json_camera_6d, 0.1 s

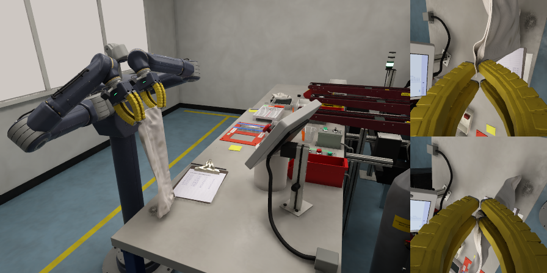R -250 -56 1066, 53 84 10, -78 44 45, 2. L -195 -120 1215, 42 91 -4, -83 40 40, 1. Camera 1661, -3 -92 -38
{"right": {"position": [-0.250, -0.056, 1.066], "rotation": [-0.339, 0.315, -0.887, -0.778, 0.437, 0.452], "gripper": 0.002}, "left": {"position": [-0.195, -0.120, 1.215], "rotation": [-0.378, 0.130, -0.916, -0.827, 0.398, 0.398], "gripper": 0.001}}

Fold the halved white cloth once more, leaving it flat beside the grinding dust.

{"right": {"position": [-0.271, -0.083, 1.055], "rotation": [-0.420, 0.351, -0.837, -0.721, 0.430, 0.543], "gripper": 0.000}, "left": {"position": [-0.199, -0.145, 1.201], "rotation": [-0.463, 0.171, -0.870, -0.766, 0.417, 0.489], "gripper": 0.000}}
